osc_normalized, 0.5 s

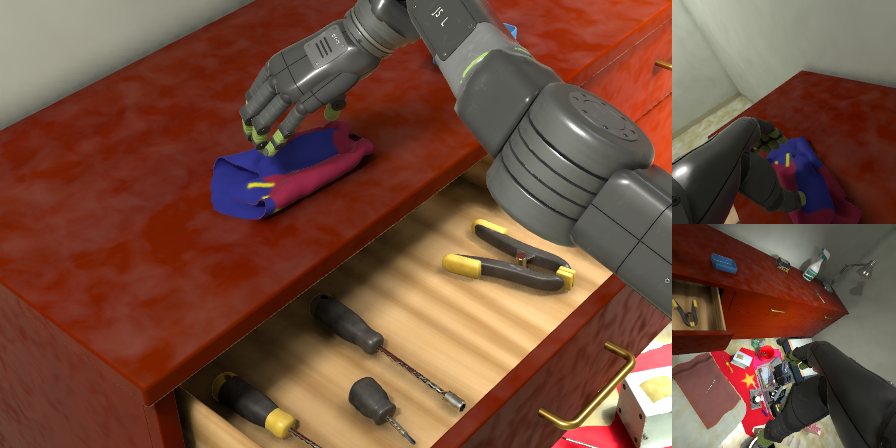R 434 51 996, 0 0 -100, 100 0 0, 96, tips 15 -12 123, 21 106 124, 4 106 125, -13 107 122, -28 104 102. L 661 669 840, 30 18 -94, 36 -93 -7, 71, tips 15 -4 125, 21 -89 125, 4 -89 125, -13 -90 122, -27 -91 109. Camera -311 634 1466, 78 0 -62, -4 -100 -5

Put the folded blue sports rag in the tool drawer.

[-0.001, 0.000, 0.001, 0.000, 0.000, 0.000, -1.00, 0.000, 0.000, 0.000, 0.000, 0.000, 0.000, 0.000, 0.000, 0.000, 0.000, 0.000, 0.000, 0.000, 0.000, 0.000, 0.078, -0.006, -0.307, 0.003, -0.007, 0.161, -0.46, 0.000, 0.000, 0.000, 0.000, 0.000, 0.000, 0.000, 0.000, 0.000, 0.000, 0.000, 0.000, 0.000, 0.000, 0.000]
